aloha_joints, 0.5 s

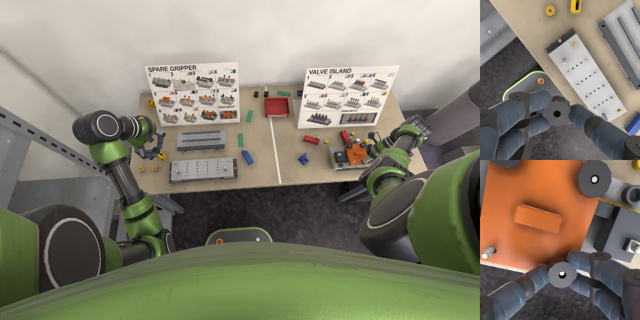R joints 50 33 44 10 -110 18, 423 -614 90, 4 -10 -99, 38 -92 11, 14, tips 0 -16 145, 12 15 146, -12 14 147. L joints 16 -2 134 34 -104 139, 428 258 322, 0 0 -100, 75 -66 0, 14, tips 0 16 145, 12 -15 147, -12 -15 146. Torso joints 844. Base. Head -4 67. Camera 92 -7 965, 39 -3 -92, -7 -100 0
[0.285, -0.043, 2.331, 0.596, -1.816, 2.426, 0.11, 0.000, 0.016, 0.145, 0.012, -0.015, 0.147, -0.012, -0.015, 0.146, 0.877, 0.583, 0.767, 0.170, -1.913, 0.313, 0.11, 0.000, -0.016, 0.145, 0.012, 0.015, 0.146, -0.012, 0.014, 0.147, 0.844, 0.000, 0.000, 0.000, -0.072, 1.164]

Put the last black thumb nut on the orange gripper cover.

[0.283, -0.043, 2.330, 0.595, -1.816, 2.426, 0.00, 0.000, 0.005, 0.141, 0.012, -0.004, 0.143, -0.012, -0.007, 0.143, 0.939, 0.424, 1.030, 0.586, -1.528, 1.420, 0.00, 0.000, -0.001, 0.138, 0.012, 0.003, 0.141, -0.012, 0.000, 0.141, 0.844, 0.000, 0.000, 0.000, -0.072, 1.164]
